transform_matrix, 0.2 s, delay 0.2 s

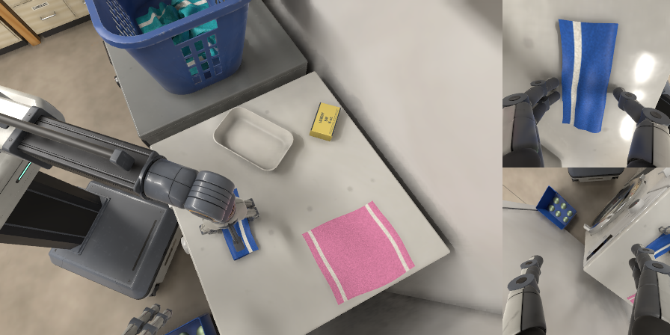R 644 -107 1024, 0 0 -100, 0 100 0, 126, tips 0 -75 146, 12 74 147, -12 74 147. L 677 165 867, 0 0 -100, -74 -68 0, 80, tips 0 49 146, 12 -48 147, -12 -48 147. Camera 801 94 1508, -18 32 -93, 94 33 -7
right matrix: -1.000 0.000 -0.002 0.644 0.000 1.000 -0.001 -0.107 0.002 -0.001 -1.000 1.024; gripper: 0.126; thumb: 0.000 -0.075 0.146; index: 0.012 0.074 0.147; middle: -0.012 0.074 0.147
left matrix: 0.676 -0.737 -0.001 0.677 -0.737 -0.676 0.004 0.165 -0.004 -0.002 -1.000 0.867; gripper: 0.080; thumb: 0.000 0.049 0.146; index: 0.012 -0.048 0.147; middle: -0.012 -0.048 0.147

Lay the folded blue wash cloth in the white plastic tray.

right matrix: -1.000 0.000 -0.001 0.644 0.000 1.000 0.000 -0.107 0.001 0.000 -1.000 1.024
left matrix: 0.675 -0.737 -0.001 0.677 -0.737 -0.675 0.004 0.166 -0.004 -0.002 -1.000 0.867; gripper: 0.067; thumb: 0.000 0.044 0.146; index: 0.012 -0.039 0.147; middle: -0.012 -0.040 0.147
